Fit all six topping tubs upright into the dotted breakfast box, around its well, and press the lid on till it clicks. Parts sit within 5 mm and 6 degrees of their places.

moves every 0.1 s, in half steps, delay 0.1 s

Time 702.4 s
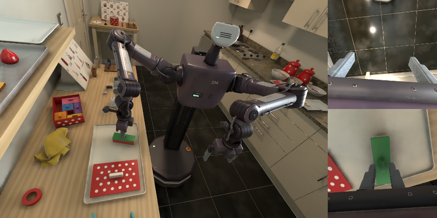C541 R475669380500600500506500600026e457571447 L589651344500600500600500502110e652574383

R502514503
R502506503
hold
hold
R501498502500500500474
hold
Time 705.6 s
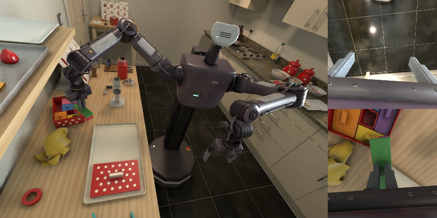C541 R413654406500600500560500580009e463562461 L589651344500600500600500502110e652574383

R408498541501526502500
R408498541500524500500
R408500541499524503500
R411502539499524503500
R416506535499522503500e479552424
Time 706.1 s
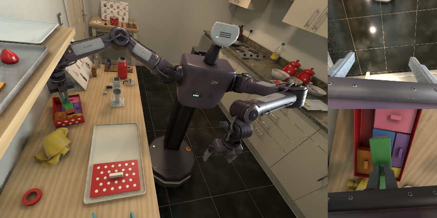C541 R387654417500600500577500564009e458569449 L589651344500600500600500502110e652574383

R426506532501522502500e484554432
R440504528501524502500
R459502521499520503500
R476502515498512501500
R491498508498506501500
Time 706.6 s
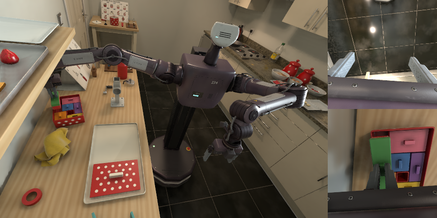C541 R370656424500600500588500547009e453583435 L589651344500600500600500502110e652574383

hold
R504498502
R504498502
hold
hold
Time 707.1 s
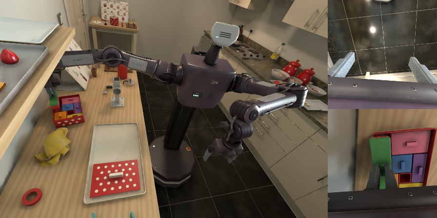C541 R368656424500600500589500546009e452585434 L589651344500600500600500502110e652574383

R507498503
R508500505
R509502506
R509506506
R508514505
R507520503
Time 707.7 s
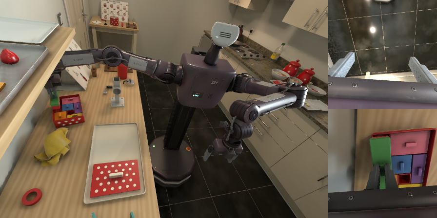C541 R369657425500600500589500546009e452585435 L589651344500600500600500502110e652574383

R505524504
R505526504500502500500
R505528504
R504528502
R504524502
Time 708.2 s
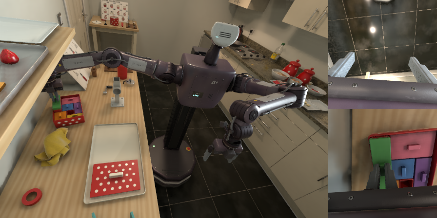C541 R369666425500600500589500545009e451589436 L589651344500600500600500502110e652574383

R505522504
R505518504
R506514501
R506508501
R505504504
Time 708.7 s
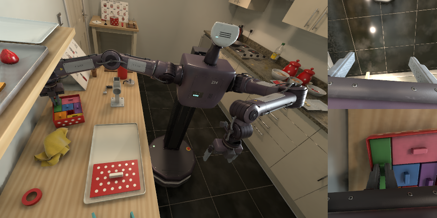C541 R369672425500600500589500545009e451591436 L589651344500600500600500502110e652574383

hold
hold
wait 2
R507498503
R508498505
hold
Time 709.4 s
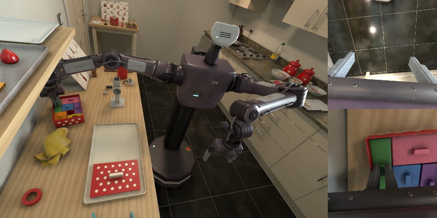C541 R370672425500600500589500545009e451591436 L589651344500600500600500502110e652574383

hold
R505498504500500500514
R505498504500500500508
hold
hold
hold
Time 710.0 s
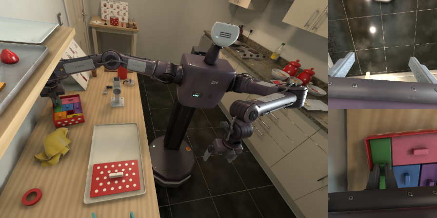C541 R370672425500600500589500545016e451591437 L589651344500600500600500502110e652574383

hold
hold
R506482501
R506460501500498500517
R513442494500494500500
R527436486500490500500
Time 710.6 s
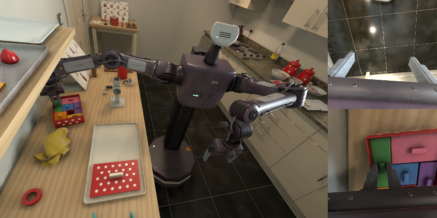C541 R370667425500600501589500546017e452587436 L589651344500600500600500502110e652574383

R547448466498484501500
R567464449500480500500
R576480441500476500500
R578492440500474500500
R578498440499476498500
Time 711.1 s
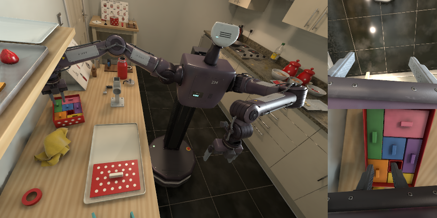C541 R385657412499600500579500562034e456572443 L590651344500600500600500502110e652574383

R577498438499476498500
R577498438500476500500
R577496438500476500500
R579498437499474498500
R577498438499474498500
